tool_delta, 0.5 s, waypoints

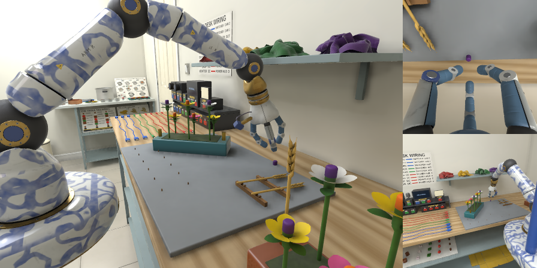R 217 237 697, 34 93 14, 8 -18 98, 32, tips 0 -24 147, 21 12 146, -21 12 146. Base. Camera 323, -1 28 96, 100 3 0

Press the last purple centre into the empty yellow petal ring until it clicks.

R496500535498498499501i500500500m500500500 B500500500
